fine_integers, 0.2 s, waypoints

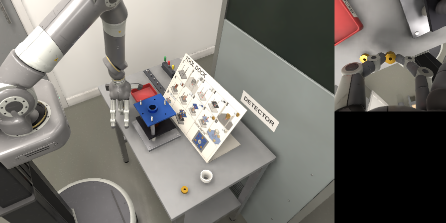R 414 186 874, -1 0 -100, -50 -87 0, 19, tips 0 -22 175, 30 125 157, 0 21 177, -30 127 155. Base. Camera 211 -651 1792, 31 58 -75, 88 -48 -1
41413,18591,87425,30367,-8046,-134,1911,0,-2184,17493,3034,12491,15682,0,2057,17736,-3034,12659,15502,0,0,0

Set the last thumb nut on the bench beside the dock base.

41414,18604,85362,30397,-7937,-112,449,0,376,16342,3034,12675,15546,0,-1884,15678,-3034,12637,15523,-13,1,0
